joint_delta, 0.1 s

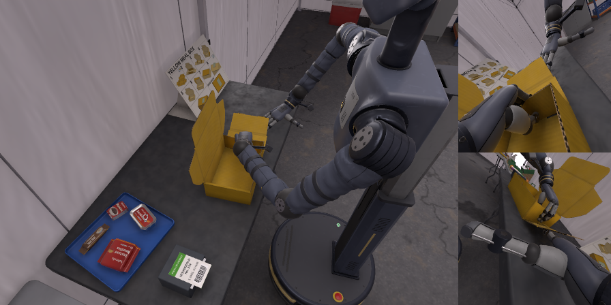R joints 14 75 -74 93 17 20 29, 341 -349 757, 17 17 -97, 64 73 24, 96, tips 123 4 34, 26 144 96, 4 158 97, -18 146 96, -38 123 85. L joints 27 1 -55 70 61 -43 -48, 443 -172 793, 3 -29 -96, -16 94 -29, 0, tips 14 -46 120, 26 -58 127, 4 -59 130, -11 -58 122, -25 -67 111. Torso joints 779. Base. Camera 272 733 1759, 19 -65 -73, -97 -25 -3

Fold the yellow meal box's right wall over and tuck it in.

R591505431487395533602500t500500500i499503496m501499501r500499501 L496502502496513506482500t502488495i498505498m501508496r500501500l500500499 B500500500
